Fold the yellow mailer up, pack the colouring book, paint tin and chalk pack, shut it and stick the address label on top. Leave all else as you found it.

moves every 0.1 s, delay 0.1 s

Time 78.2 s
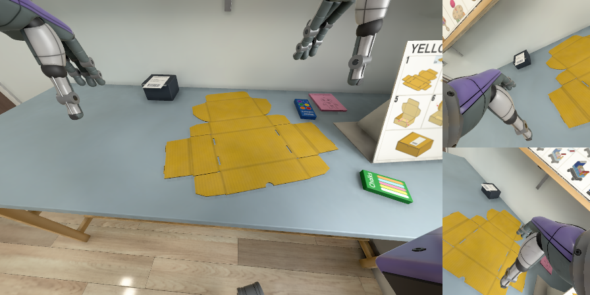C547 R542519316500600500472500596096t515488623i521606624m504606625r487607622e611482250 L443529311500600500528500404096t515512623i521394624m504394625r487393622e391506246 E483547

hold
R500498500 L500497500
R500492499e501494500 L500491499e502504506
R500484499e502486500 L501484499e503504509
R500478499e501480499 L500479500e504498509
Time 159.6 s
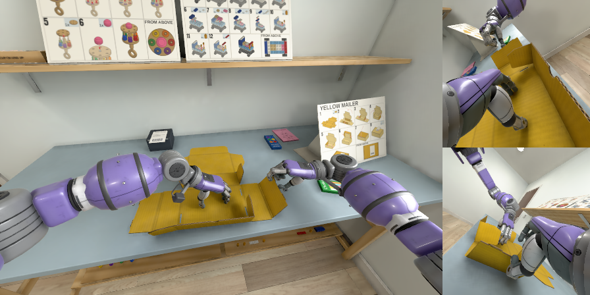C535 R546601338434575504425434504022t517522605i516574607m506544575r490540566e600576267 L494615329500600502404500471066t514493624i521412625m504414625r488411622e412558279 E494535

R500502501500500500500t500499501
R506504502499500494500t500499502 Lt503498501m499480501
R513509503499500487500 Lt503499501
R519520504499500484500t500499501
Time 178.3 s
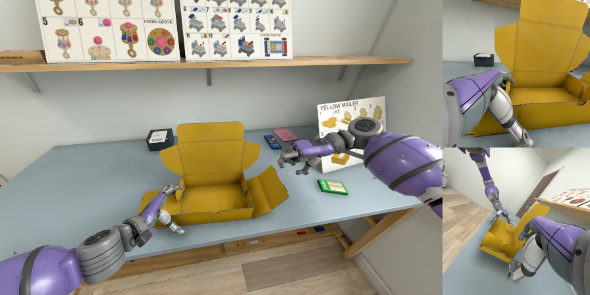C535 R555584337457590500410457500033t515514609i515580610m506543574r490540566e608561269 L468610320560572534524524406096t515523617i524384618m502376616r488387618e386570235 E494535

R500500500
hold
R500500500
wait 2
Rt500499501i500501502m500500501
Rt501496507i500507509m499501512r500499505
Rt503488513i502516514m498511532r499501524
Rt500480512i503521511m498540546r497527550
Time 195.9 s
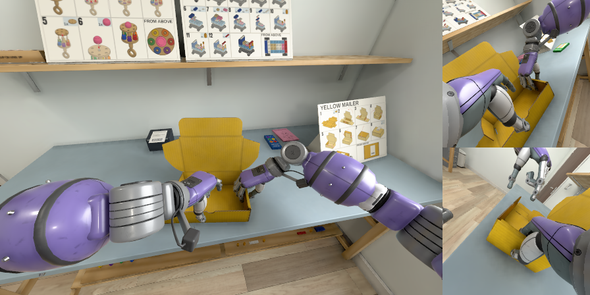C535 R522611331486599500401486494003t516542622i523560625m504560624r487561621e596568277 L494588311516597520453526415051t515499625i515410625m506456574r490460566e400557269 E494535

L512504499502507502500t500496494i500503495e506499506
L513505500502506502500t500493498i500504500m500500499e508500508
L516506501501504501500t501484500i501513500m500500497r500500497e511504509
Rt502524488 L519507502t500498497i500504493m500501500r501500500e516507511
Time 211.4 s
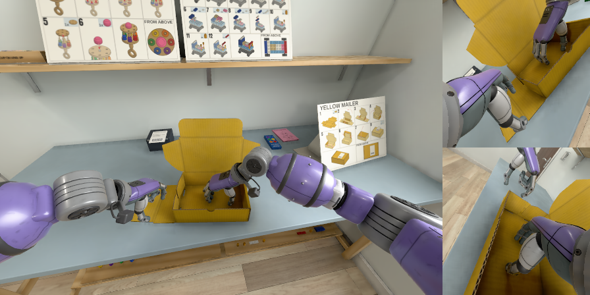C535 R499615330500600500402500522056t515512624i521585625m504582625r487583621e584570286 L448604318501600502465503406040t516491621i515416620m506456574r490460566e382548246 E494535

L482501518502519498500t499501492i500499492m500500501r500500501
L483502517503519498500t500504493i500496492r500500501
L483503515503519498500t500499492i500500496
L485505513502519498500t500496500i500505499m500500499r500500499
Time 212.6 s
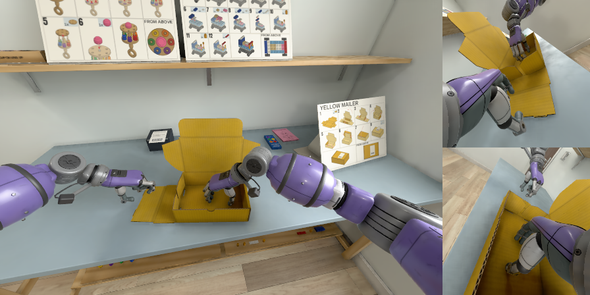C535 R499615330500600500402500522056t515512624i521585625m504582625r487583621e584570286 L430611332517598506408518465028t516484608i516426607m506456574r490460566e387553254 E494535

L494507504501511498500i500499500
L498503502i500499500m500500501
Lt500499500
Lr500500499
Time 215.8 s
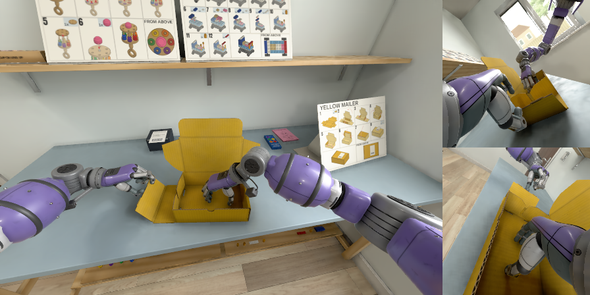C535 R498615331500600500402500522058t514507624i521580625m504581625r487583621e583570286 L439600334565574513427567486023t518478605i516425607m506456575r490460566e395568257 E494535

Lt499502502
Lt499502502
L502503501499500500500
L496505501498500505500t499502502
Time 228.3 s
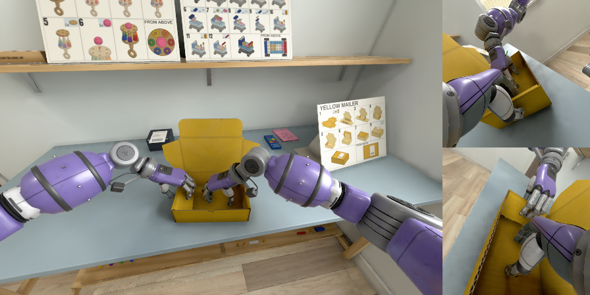C535 R498615331500600501402500522058t514508624i520580625m504581625r487583621e583570287 L465608330514599502401514492024t516470622i521432624m504430624r488429622e398558267 E494535

L501512505500506499500i499509497r500504499
L502510504t500481493m500503499r500498500
L502510503t500480493i499509497r500496501
L502511503r500499500
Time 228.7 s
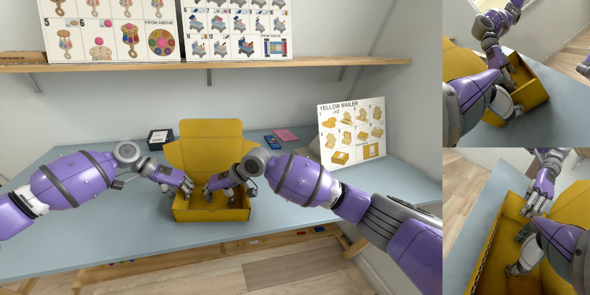C535 R498615331500600501403500522058t514508624i520580625m504582625r487583621e583570287 L464609331514599500401514498017t519465621i521434623m504433623r488432621e400559269 E494535

L501510503r500503499
L500510503t500481492
L499510503
L498510503r500501500
L498509503
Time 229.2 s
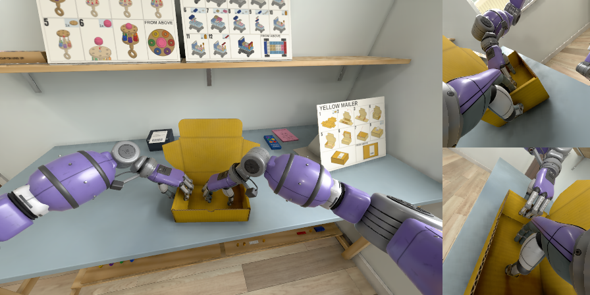C535 R498615331500600501402500522058t514508624i520580625m504582625r487583621e583570287 L464609331515599501401515498017t519464620i521433623m504432623r488432621e400559269 E494535

hold
L499508503t500478491i499517496m500510498r500504499
hold
L499507503
L499507503
L499506503
L499505503
hold
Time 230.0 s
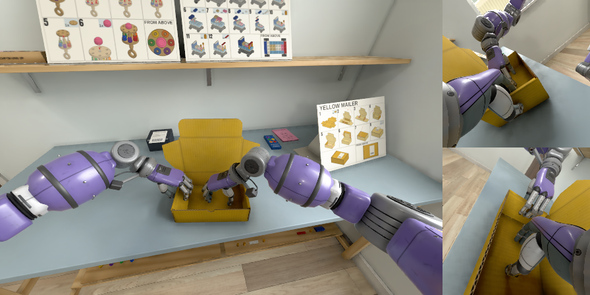C535 R498615331500600501402500522058t514508624i520581625m504582625r487583621e583570287 L463609330515599500401515499016t519464621i521433624m504433624r487432621e400559269 E494535

L499504503t501476490
L499504503500499501500
L499504503
hold
L499504503
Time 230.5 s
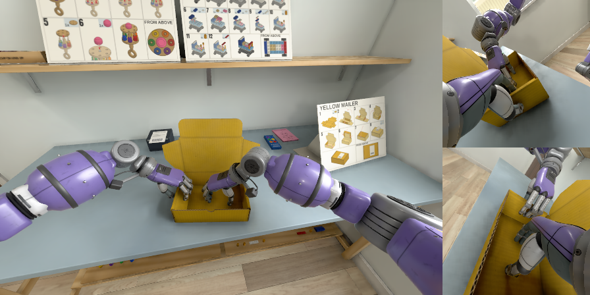C535 R498615331500600501402500522058t514508624i520580625m504582625r487583621e583570287 L463609330514599500401514498015t519463621i521434624m504433624r487433621e400559269 E494535

hold
hold
L499503503
hold
L500502503
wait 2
L499501503
L499500503
L500499503t501474488i500518495m501512497r500503500
L500498503
hold
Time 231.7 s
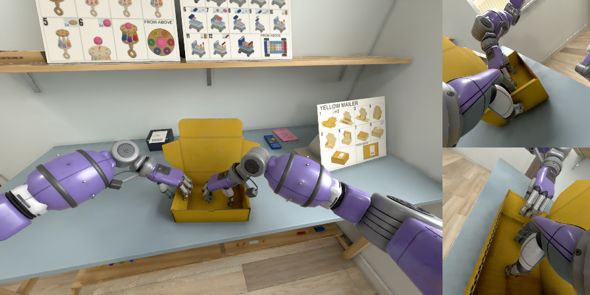C535 R498615331500600501402500522058t514508624i520580625m504582625r487583621e583570286 L463608330514599500401514498015t518463622i521434625m504433625r487433621e400559269 E494535

L499499503t501472487m500511496r500503499
hold
hold
hold
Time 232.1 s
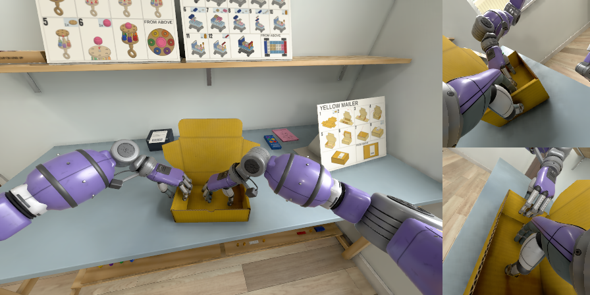C535 R498615331500600501402500522058t514508624i520580625m504582625r487583621e583570286 L463608330514599500401514498015t519464622i522435625m504434625r487434621e400559269 E494535

hold
L500500503
L501500503
L502501503
L503501503t501476489i498514495m500509496r501502500
L504501503t500482493i499510497m500507498r500501500
L504502503t500488495i499507498m500505498r500500501
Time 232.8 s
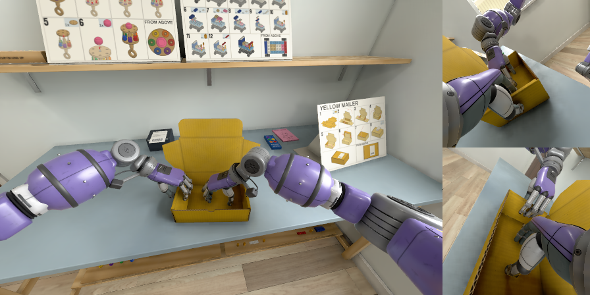C535 R498615331500600501402500522058t514508624i520580625m504582625r487583621e583570286 L464608330513599500401513498015t518465622i521435625m504435625r488434621e400559269 E494535

L505502503t500495499i500502500m500501500r499500500
L505503503t500499500i501499500m500499500r500499500
L505503503t500499499i501497500m500497500r500498499
L505504502t499498499i501496500m500496500r500497500
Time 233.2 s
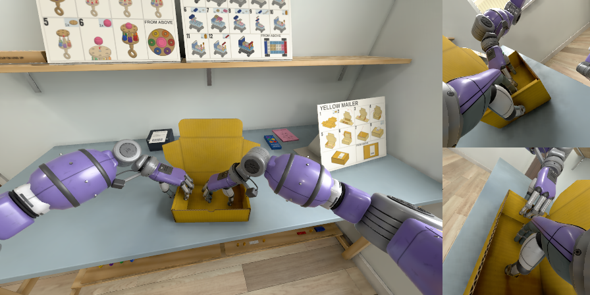C535 R498615331500600501402500522058t514508624i520580625m504582625r487583621e583570286 L465608331513599501401513498020t519469624i522435625m504434625r487434621e400559269 E494535

L503508501t499498499i500497500m500497500r500497500
L501512501i500498500m500498500
L501514501t499495498i500499500m500498500r500501500
L501512501t497498500i499501500m500501500
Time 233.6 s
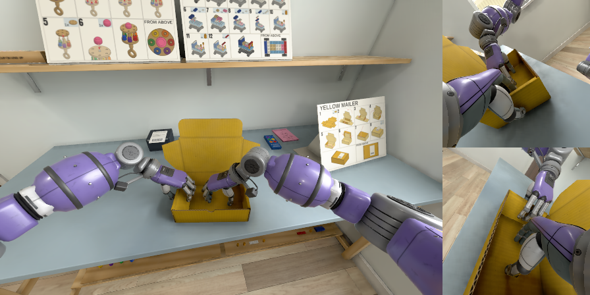C535 R498615331500600500402500522058t514508624i520580625m504582625r487583621e583570286 L465611331513599500401514498028t519472623i522430625m504430625r487431621e401560269 E494535

L500508501t498487497i499508498m500505498r500503500
L498504501t501475492i499515496m500509498
Lt503467486i499518494m501509497r501504499
L498501502t503469487r501505499
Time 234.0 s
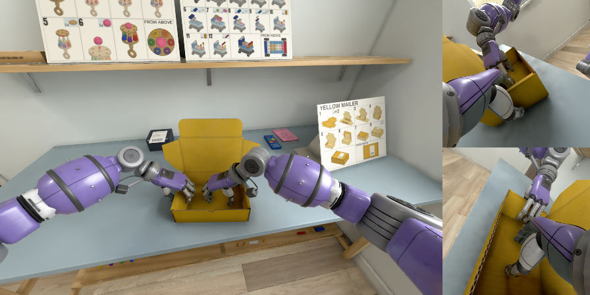C535 R498615331500600500402500522058t514508624i520580625m504582625r487583621e583570286 L465613331514599501401514498022t517470623i521433624m504433624r487433621e401561269 E494535

L498501501t503469487i499517495m500509497
L498501501i499517495m500509497
L498500501t504470487i499517495m500509498r500505499
L498500502i499517495m500509498
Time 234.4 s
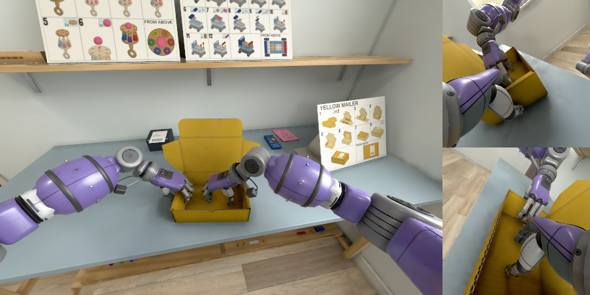C535 R498615331500600500402500522058t514508624i520580625m504582625r487583621e583570286 L464614331514599501401514498015t517466623i521437624m504436624r488435621e401561269 E494535

L498500502t504471487r500504499e498496500
L498500501t504471486i499517494m501508497r500504499
L498499501
L500497502t504472486i500515494m500507498r500503499
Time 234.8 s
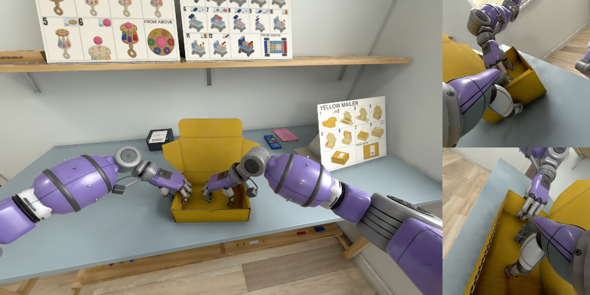C535 R498615331500600500402500522058t514508624i520580625m504582625r487583621e583570286 L463614330514599501401514498004t517461622i520442623m504441623r488439620e401560269 E494535

L501496502i500515494r500502500
L501495501t504472486m500507498
L501494501
L501494502t505471486i500516494m501508498r500503499
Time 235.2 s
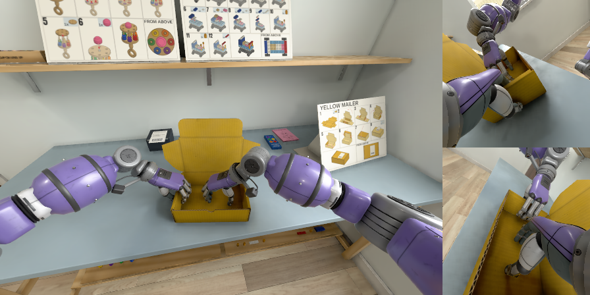C535 R498615330500600500402500522058t514508624i520580625m504581625r487583621e583570286 L463613330513599500401513498004t517461622i520442624m504441624r487440621e400560268 E494535

L501494502
L501493502t505470485i500517494m500508497
Lt505468484i500517493m500509496
hold
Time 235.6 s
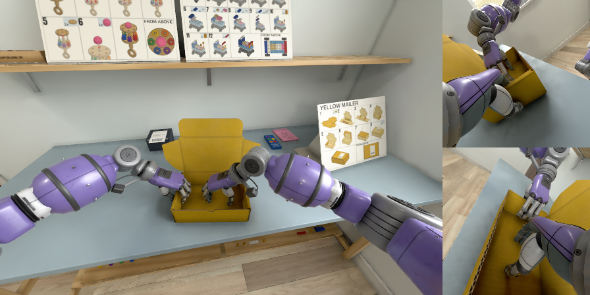C535 R498615330500600500402499522058t515508624i520580625m504581625r487583621e583570286 L463613330513599500401513498004t517461623i520443625m504442625r487440620e400560268 E494535

hold
R501493498t501508500i500504501m500499501r500498500 L500498501
R501473498t501516499i500500501m500496500r500495500 L500501501
R500457500t502525496i500490499m500492499 L499505500
R500456499500501499500t502526494i500485498m500491498r500495500 L500506500t504470484i499520492
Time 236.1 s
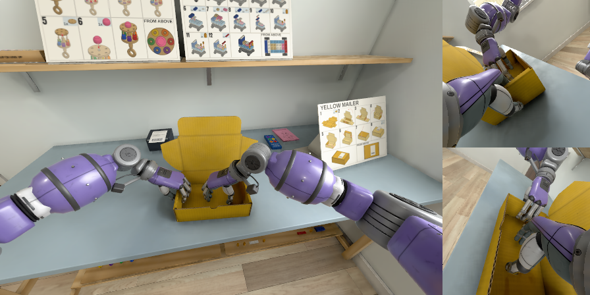C535 R498609330501600500402501522050t515516624i520583626m504580625r487581622e583568287 L463612330514599500401514498003t519459623i521441625m504442625r487442620e400560268 E494535

R499459498500503500500t499494501i501500500m500499501r500498500 L500505500
R498467496501505501500i501502501m500501501r500498500
R496479493502509503500e506492500
R494488490502513504500t500495501
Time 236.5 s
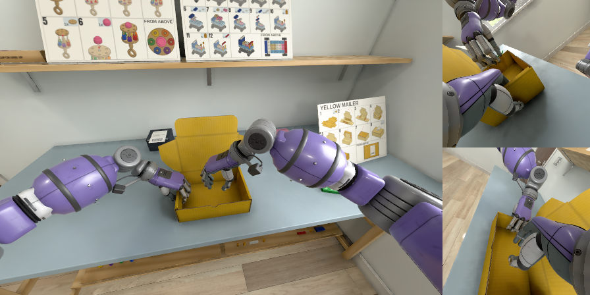C535 R498592329501600501403501526036t515524623i521576625m504575625r487577622e584561290 L463613331514599501401514498003t520459623i522441625m504442625r487442620e401561268 E494535

R493494488502516504500
R492497487502518504500
R491499487503518504500
R491499487503518505500
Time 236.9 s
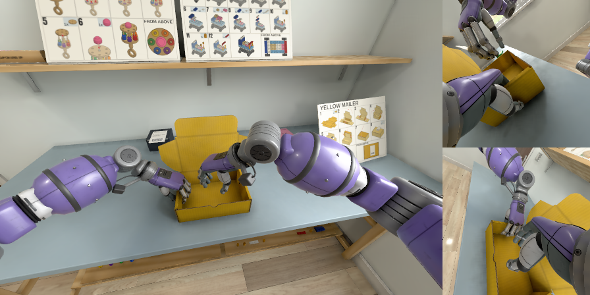C535 R494588324495600505412494548041t515519624i521575625m504575625r487576622e586562288 L463613331514599501401514498003t520459623i522441625m504442625r487442620e401561268 E494535

R492499486503518505500 Lt502471484i498520491
R492499486503517504500
R490501487503517504500
R486502487503516504500
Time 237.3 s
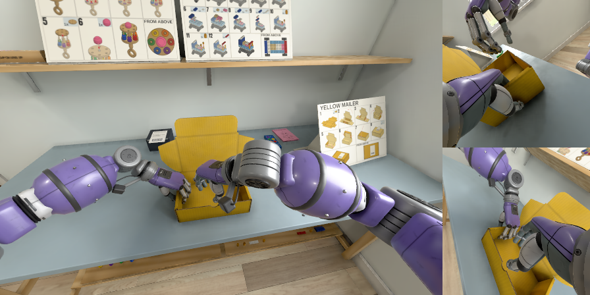C535 R491588318491599512429485569041t515519624i521575625m504575625r487576622e584567287 L463613331514599501401514498003t520459623i522441625m504442625r487442620e401561268 E494535

R479504489502512503500
R470508491501509502500e464512508
R460513494501505501500
R456514496
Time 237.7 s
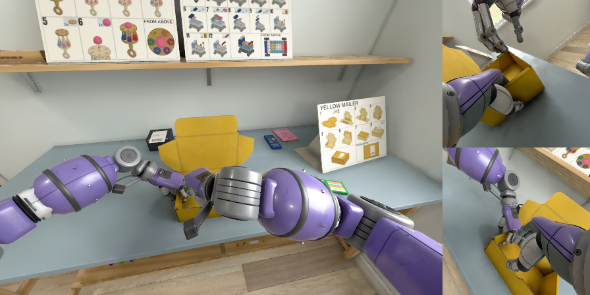C535 R481589313488598517445480581041t515519624i521575625m504575625r487576622e572574289 L463613331514599501401514498003t520459623i522441625m504442624r487442620e401561268 E494535

R471509498
R490503499500500500500
R500501500
hold
